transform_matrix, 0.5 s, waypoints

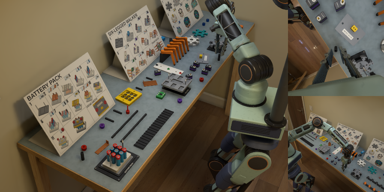R 203 -568 64, 0 0 -100, 87 -50 0, 27. Base. Camera 150 1352 1173, 21 -76 -61, -96 -26 1
matrix: 0.499 0.866 0.000 0.203 0.866 -0.499 0.004 -0.568 0.004 -0.002 -1.000 0.064; gripper: 0.027
base: 0.000 0.000 0.000

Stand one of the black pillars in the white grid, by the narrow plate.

matrix: 0.500 0.866 0.000 0.202 0.866 -0.500 0.003 -0.568 0.003 -0.001 -1.000 0.042
